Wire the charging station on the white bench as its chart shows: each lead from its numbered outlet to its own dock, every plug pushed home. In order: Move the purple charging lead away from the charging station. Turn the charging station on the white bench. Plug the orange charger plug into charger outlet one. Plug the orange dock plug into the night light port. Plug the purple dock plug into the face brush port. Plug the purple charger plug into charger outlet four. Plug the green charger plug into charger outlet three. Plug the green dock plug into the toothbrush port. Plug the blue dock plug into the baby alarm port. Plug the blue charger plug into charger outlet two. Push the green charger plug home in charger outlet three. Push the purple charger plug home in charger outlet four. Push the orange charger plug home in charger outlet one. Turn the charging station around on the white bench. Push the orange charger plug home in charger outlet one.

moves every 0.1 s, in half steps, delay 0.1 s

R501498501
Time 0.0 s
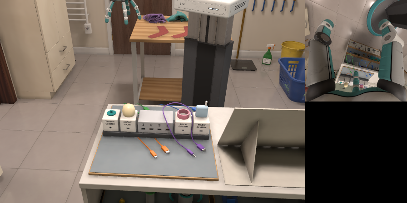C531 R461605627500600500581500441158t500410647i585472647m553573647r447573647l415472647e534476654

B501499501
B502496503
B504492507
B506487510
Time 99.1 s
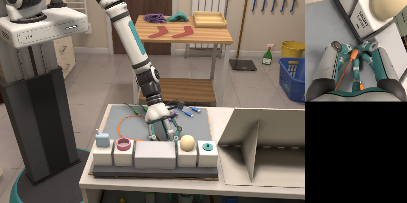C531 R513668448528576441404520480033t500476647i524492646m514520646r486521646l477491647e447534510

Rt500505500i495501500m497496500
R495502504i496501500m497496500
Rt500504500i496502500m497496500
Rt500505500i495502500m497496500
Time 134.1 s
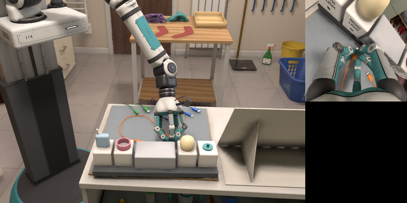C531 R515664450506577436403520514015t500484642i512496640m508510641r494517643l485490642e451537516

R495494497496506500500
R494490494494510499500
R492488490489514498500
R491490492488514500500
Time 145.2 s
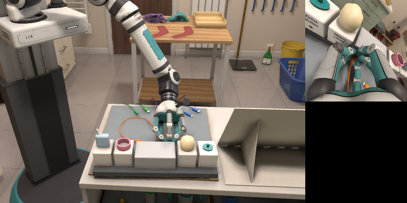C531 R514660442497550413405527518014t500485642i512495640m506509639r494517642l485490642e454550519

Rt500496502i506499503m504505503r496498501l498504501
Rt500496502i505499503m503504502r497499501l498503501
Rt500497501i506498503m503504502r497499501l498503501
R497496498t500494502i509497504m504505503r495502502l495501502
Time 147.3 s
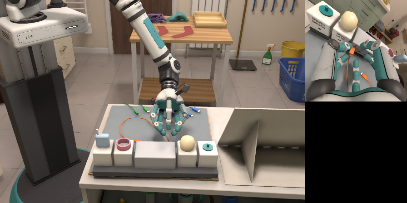C531 R513652450495551414407529522044t500470646i528491647m518524646r482524646l471491646e454541523

R488490500523542469500
R487488502526548464500
R486486501528552461500
R487488502530556462500
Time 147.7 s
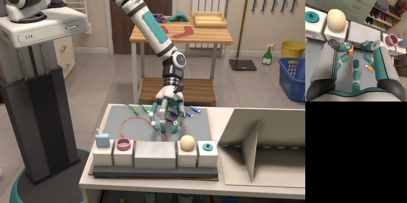C531 R511651450485565426425542552044t500470646i528491647m518524646r482525646l471491646e453537521

R486488501530558462500
R485488502530556462500
R483490501531558463500
R483490501532560466500
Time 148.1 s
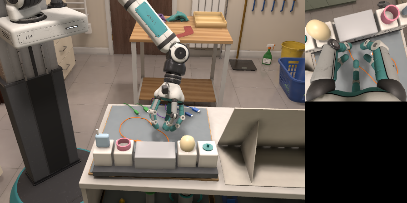C531 R509649451481584450467543584044t500470646i528491647m518524646r482525646l471491646e448532515

R483492501531560467500
R484494500531560467500i501500500
R481496500530562469500
R481496500532562470500
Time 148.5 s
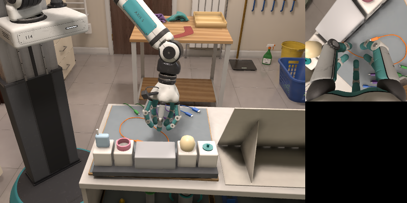C531 R506649452488597479518523596044t500470646i528491647m518524646r482525646l471491646e443527508

R481496500532562473500
R480498502534564474500
R480498502533566476500
R480500502532566477500
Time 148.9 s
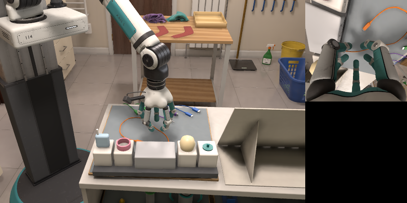C531 R503648453505600504563494578044t500470646i529491647m518524646r482525646l471491646e436523500

R480500502533564480500
R480500502535564481500
R480500502534566483500
R481500505533566484500
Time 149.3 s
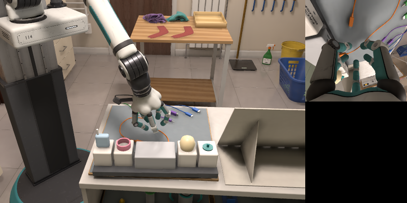C531 R500649454526594520588468534044t500470646i529491647m518524646r482525646l471491646e429521494

R483498506533566487500
R481498505533566487500
R482498503532564489500
R483500506534564490500
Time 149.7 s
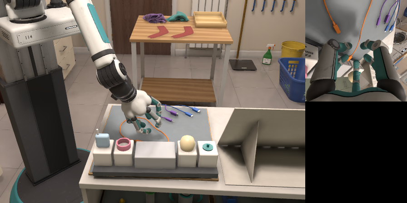C531 R497648455547585524588457479044t500470646i529491647m518524646r482525646l471491646e424518491

R483500506533564492500
R483498506532562493500
R484498507531562495500
R483500509531562495500m500501500l500499500
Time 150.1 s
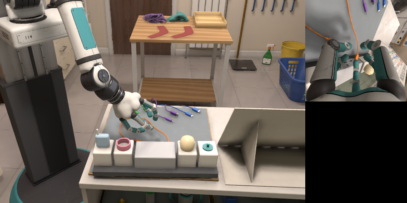C531 R495648456562577517564464432044t500470646i529491647m518524646r482525646l471491646e420515489

R483504509530564497500
R483508506532566498500
R482512508532566498500
R482514508532568498500
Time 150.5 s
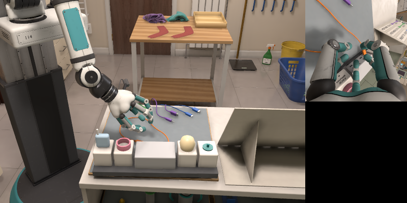C531 R492650457569573503522483404045t500470646i529491647m518525646r482525646l471490646e419513491

R483514509531568500500
R483516509528566500500
R485518510526562499500
R485520510523558500500
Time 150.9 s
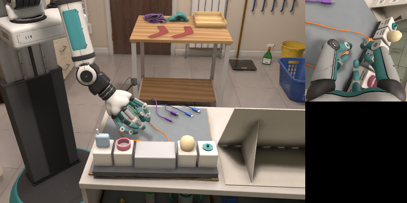C531 R488653458566574485472506404045t500470646i529491647m518525646r482525646l471490646e422512494

R487522506519548500500
R490524501513534498500
R494524499505520499500
R496518500
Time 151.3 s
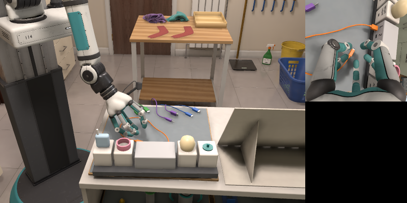C531 R486659459559576474441519422045t500470646i529491647m518525646r482525646l471490646e426513497

R497508501500502500500
hold
hold
R498506499500494500500t500501500i497501500m499499500r501498500l501501500
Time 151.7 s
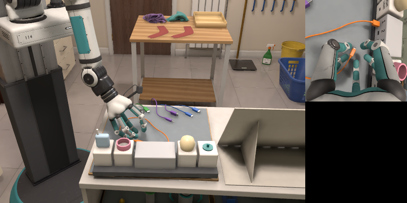C531 R486661459558577472438520425045t500470646i529491647m518525646r482525646l471490646e428516496

R501516498500492500500t500504500i495501500m498496500r503496500l504502500
R504518498500494500500
R507516497t500501500i498500499m500499500r501499500l501500500
R507516497t500504499i493502497m497495498r503495498l505502498
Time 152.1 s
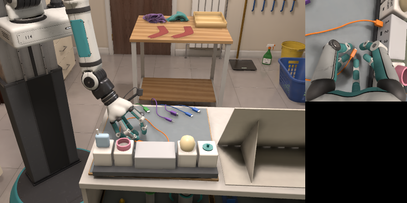C531 R486664459559577475441520422039t500473646i526492647m517523646r484522647l474492646e428518495

R507516497t500501500i498501500m499499500r501499500l501500500
R500512500t500504500i497501500m497497500r503497500l504501500
R493508503t500505501i498501501m497497501r501497501l504501501
R492504502t500508501i496501501m495494501r501496501l507502501
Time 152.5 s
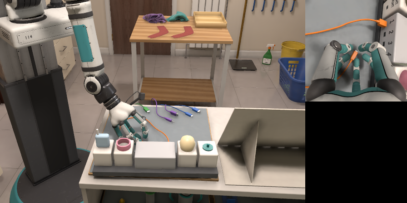C531 R488668458559577475441520422033t500475646i522493646m515520646r487520646l476492646e430522494

R492504502t500505500i495502500m497496500r502495500l504502500
R492504502t500505500m497495500r498500500l498501500
R493504503t500506500i495502500m497495500r497501500
Rt500505500i495501500
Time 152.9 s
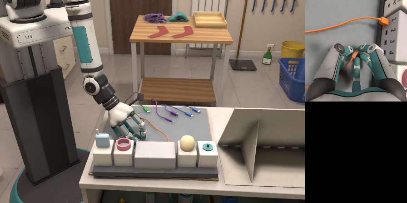C531 R487669459559577475441520422021t500482647i518494647m511515647r491517646l482492646e430523494

R493502503t500501499i499500499m499499499r498499500l498502500
Rt500502498i496501497m497496497r501495499l503503499
Rt500505496i493503495m495493494r504491496l508505497
Rt500509495i488504493m492489492r506487493l512507494
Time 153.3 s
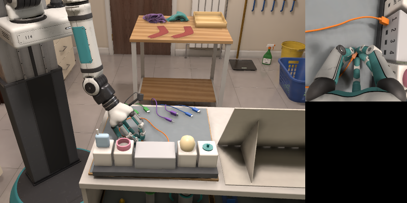C531 R487669459559577475441520422015t500486646i514495645m508512646r491517645l482492645e430523494

hold
Rt500505497
hold
hold
